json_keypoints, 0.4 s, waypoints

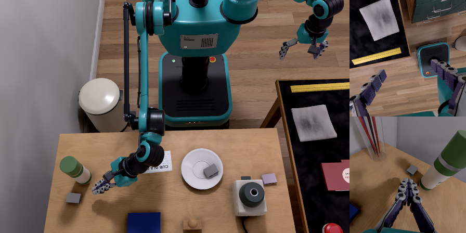R 826 -383 59, 26 -75 -61, -94 -34 2, 0. L 358 355 119, 0 0 -100, 0 -100 0, 116. Camera 1032 -101 1040, -43 -2 -90, 2 100 -3
{"right": {"points": [794.2, -293.0, 132.5, 835.1, -379.3, 59.1, 816.3, -386.1, 59.5]}, "left": {"points": [358.4, 355.4, 239.1, 358.3, 287.4, 119.1, 358.3, 423.4, 119.1]}}

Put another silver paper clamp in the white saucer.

{"right": {"points": [816.6, -365.6, 110.1, 851.1, -456.9, 39.5, 831.8, -462.0, 39.6]}, "left": {"points": [358.6, 355.3, 239.1, 358.3, 287.2, 119.2, 358.3, 423.2, 119.0]}}
